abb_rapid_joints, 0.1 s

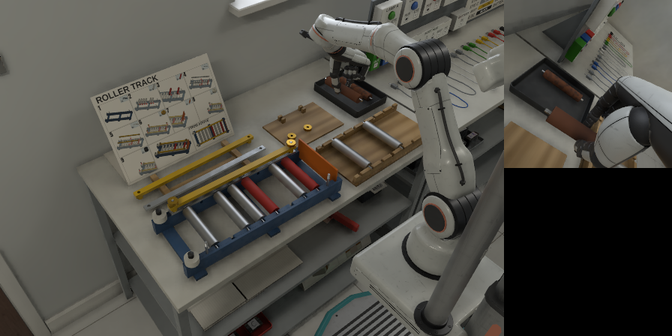R joints 11 33 78 -62 81 69, 684 -248 149, -4 1 -100, 2 -100 -1, 12, tips 22 44 176, 22 90 178, 10 64 89, -14 60 80, -31 59 72. Torso joints 455. Base. Camera -255 830 1106, 58 -42 -70, -59 -81 0
MoveAbsJ [11.0,32.6,78.3,-62.2,80.5,68.7], vmax, fine, tool0;
g_MoveTo 11.5;
Set_thumb [21.7,44.4,176.4];
Set_index [21.7,90.4,178.0];
Set_middle [9.5,64.1,89.5];
Set_ring [-14.0,60.2,79.9];
Set_little [-31.0,59.3,72.5];
Set_torso [455.0];
Set_base [0.0,0.0,0.0];

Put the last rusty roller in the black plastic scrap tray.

MoveAbsJ [14.3,40.4,70.0,-61.4,76.4,68.1], vmax, fine, tool0;
g_MoveTo 0.0;
Set_thumb [24.3,72.1,166.9];
Set_index [26.3,61.7,167.7];
Set_middle [9.4,63.5,89.8];
Set_ring [-14.4,59.8,80.0];
Set_little [-30.4,59.3,72.6];
Set_base [-0.1,0.0,0.0];
